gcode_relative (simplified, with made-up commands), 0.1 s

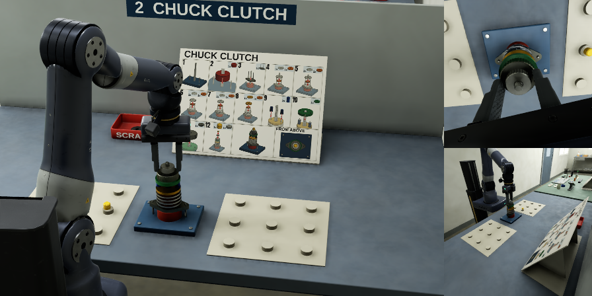R 418 -165 154, 0 0 -100, -8 100 0, 41. Base. Camera -1091 -385 1012, 88 5 -47, 6 -100 0

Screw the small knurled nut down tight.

G91 G1 X0.6 Y-0.5 Z0.3 A0.0 B0.0 C10.8 S41.2
